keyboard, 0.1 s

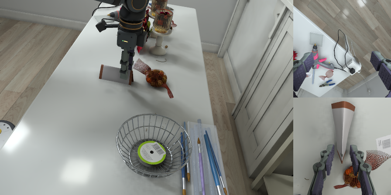R -6 441 641, 0 100 0, 27 0 96, 32. L -289 189 1180, 0 100 0, -63 0 77, 106. Camera 488, 9 65 76, 99 -13 0

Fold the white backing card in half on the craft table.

R> a15 r1 w4
